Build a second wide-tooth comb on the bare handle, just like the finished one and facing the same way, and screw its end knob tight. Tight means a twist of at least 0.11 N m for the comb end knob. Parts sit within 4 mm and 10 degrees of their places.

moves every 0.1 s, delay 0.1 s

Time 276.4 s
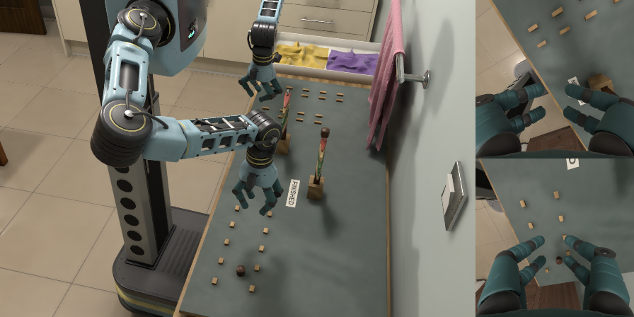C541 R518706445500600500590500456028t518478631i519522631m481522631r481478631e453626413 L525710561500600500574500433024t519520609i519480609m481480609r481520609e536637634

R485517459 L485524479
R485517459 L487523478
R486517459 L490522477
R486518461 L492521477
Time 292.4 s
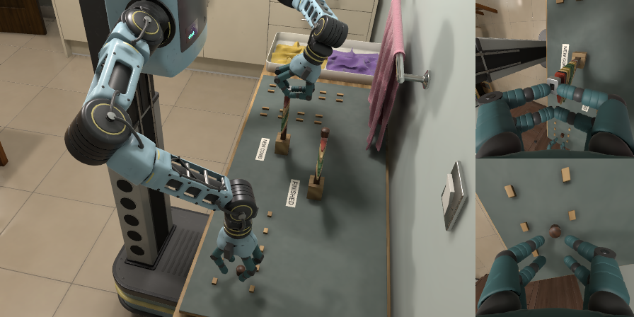C541 R506726414500600500589500455028t518478631i519522631m481522631r481478631e444625413 L542684530458591506589542481007t519510608i519487608m481493609r481505609e550637601

R500502501500498499500 L499501501
R500505501500497499500
R501508501500496500500 L498502502
R501510501500495500500e509503500 L499502502
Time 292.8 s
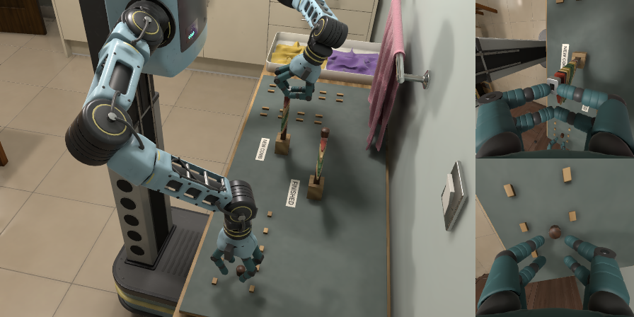C541 R506727415501600500590500457028t518478631i519522631m481522631r481478631e444626413 L542684530458591506589542481007t519510608i519487608m481493609r481505609e550637601

R501510501499495500500 L499503502
R501510502499494500500 L499503501
R500510501500495500500 L499503501
R500510501500495500500 L499502501
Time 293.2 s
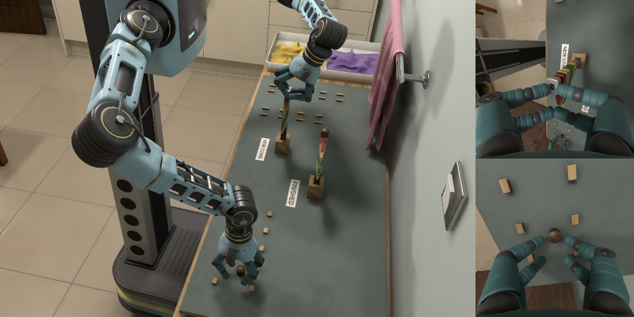C541 R507731415500600499593500463028t518478631i519522631m481522631r481478631e447627413 L542685530458591506589542481007t519510608i519487608m481493609r481505609e549637602

R500509502500496500500 L499502501
R501507502500497500500
R500505502 Lt500498499i500503499m500504498r500497498
R500504501 Li500502499m500503499r500498499
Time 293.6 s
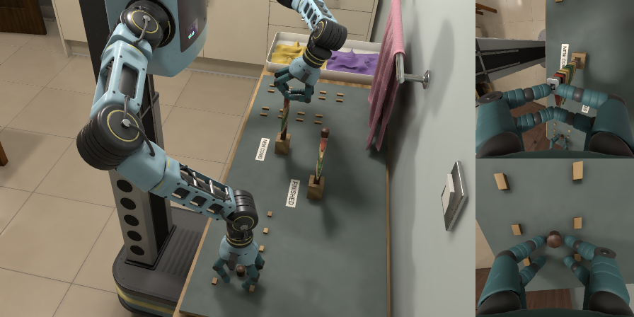C541 R507734415500600500594500467028t518478631i519522631m481522631r481478631e449629413 L542686530458591506589542481006t519510608i519488608m481494608r481504608e549638601

Lt500499500i500501500m500500499r500501500
Lt500502500i500499500m500497500r500502500
Lt500505500i500496500m500492500r500508500
Lt500513500i500488500m500485500r500516500
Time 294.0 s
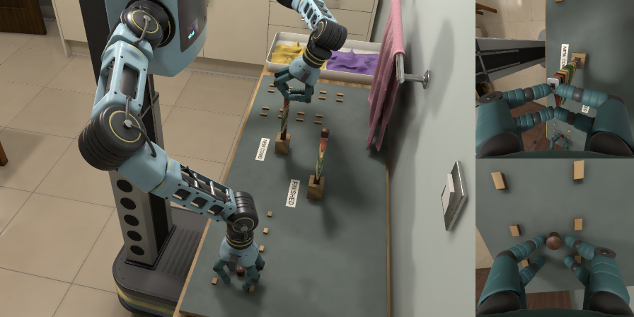C541 R507735415500600500594500467028t518478631i519522631m481522631r481478631e449629413 L542686530458591506589542481007t519510608i519487608m481493609r481505608e549638601

Lt500510501i500491501
Li500495500m500491500
Li500499500r500505500
hold
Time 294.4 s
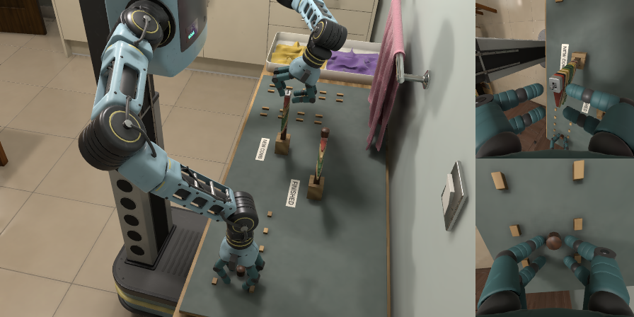C541 R507735415500600500594500467028t518478631i519522631m481522631r481478631e449629413 L542686530458591506589542481026t519521609i519479609m481480609r481520609e549638601

Rm500501499
hold
Rr500499499
hold
Rm500500501r500499500
hold
L500496502
Rr500501500 L501490502
Rt500510500i500490500m500489500r500511500 L501482503
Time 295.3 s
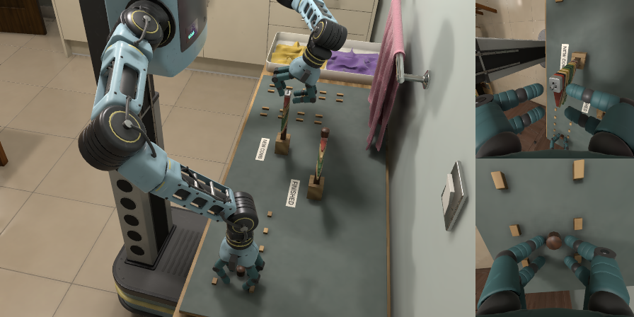C541 R507735415500600500594500467028t518478631i519522631m481523631r481477631e449629413 L542686530458591506589542481026t519521609i519479609m481479609r481521609e549638601

Rt500503499i500495499m500495499r500505499 L502475504
R498500502t500508498i500488497m500486496r500511497 L503475510499500498500
Rt500511495i500482492m500481492r500516493 L504480518499500496500
Rt500513495m500482492r500516493 L506487526499501493500
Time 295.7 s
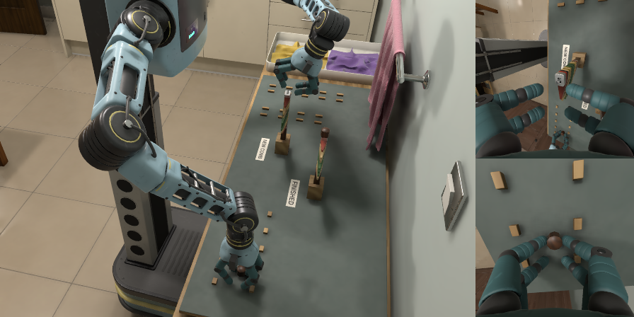C541 R507735415500600500594500467019t518482630i519517631m481517631r481484630e449629413 L543679531459591506589541481026t519521609i519479609m481479609r481521609e550635603

Ri500482493m500488495r500512495 L507492531499501492500
Rt500512496 L508495534499501492500
L507496535499501492500
L507498536499501491500
